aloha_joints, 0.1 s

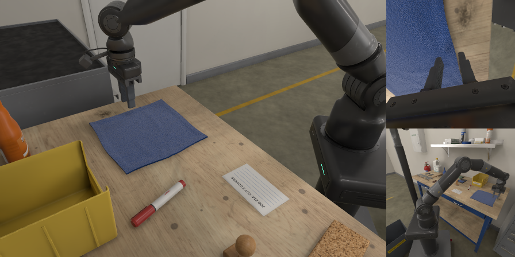R joints -16 41 -8 72 5 67 -38, 724 142 946, 0 0 -100, 73 -68 0, 31. Camera 425 784 1353, 13 -80 -59, -98 -18 2
[-0.285, 0.720, -0.131, 1.259, 0.093, 1.168, -0.670, 0.29]

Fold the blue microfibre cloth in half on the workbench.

[-0.286, 0.737, -0.129, 1.287, 0.095, 1.121, -0.663, 0.29]
